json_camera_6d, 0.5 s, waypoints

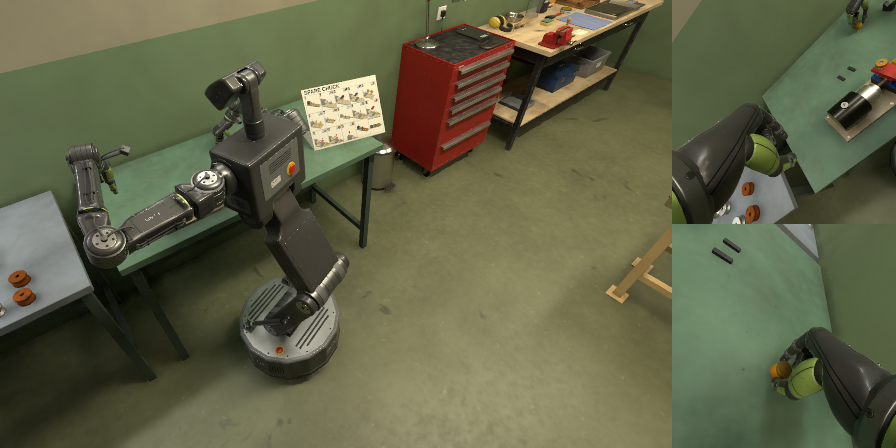R -574 -401 1967, -1 71 71, -91 29 -29, 14, tips 15 26 125, 15 67 126, 7 44 74, -10 40 66, -21 39 59. L -745 -125 1285, 0 70 71, 49 62 -61, 13, tips 15 -27 124, 15 -67 125, 6 -43 74, -10 -40 66, -21 -39 59. Base. Camera 1980, 0 -71 -71
{"right": {"position": [-0.574, -0.401, 1.967], "rotation": [0.409, 0.647, -0.643, -0.913, 0.285, -0.293], "gripper": 0.014, "thumb": [0.015, 0.026, 0.125], "index": [0.015, 0.067, 0.126], "middle": [0.007, 0.044, 0.074], "ring": [-0.010, 0.040, 0.066], "little": [-0.021, 0.039, 0.059]}, "left": {"position": [-0.745, -0.125, 1.285], "rotation": [0.872, -0.348, 0.345, 0.490, 0.621, -0.612], "gripper": 0.013, "thumb": [0.015, -0.027, 0.124], "index": [0.015, -0.067, 0.125], "middle": [0.006, -0.043, 0.074], "ring": [-0.010, -0.040, 0.066], "little": [-0.021, -0.039, 0.059]}, "base": [0.000, 0.000, 0.000]}

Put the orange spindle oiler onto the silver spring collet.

{"right": {"position": [-0.574, -0.401, 1.967], "rotation": [0.409, 0.647, -0.643, -0.913, 0.285, -0.293], "gripper": 0.000, "thumb": [0.016, 0.045, 0.119], "index": [0.017, 0.049, 0.120], "middle": [0.007, 0.044, 0.071], "ring": [-0.010, 0.040, 0.063], "little": [-0.021, 0.039, 0.056]}, "left": {"position": [-0.745, -0.125, 1.285], "rotation": [0.872, -0.347, 0.345, 0.490, 0.620, -0.613], "gripper": 0.013, "thumb": [0.015, -0.027, 0.124], "index": [0.015, -0.067, 0.126], "middle": [0.006, -0.043, 0.074], "ring": [-0.010, -0.041, 0.065], "little": [-0.021, -0.039, 0.059]}, "base": [0.000, 0.000, 0.000]}
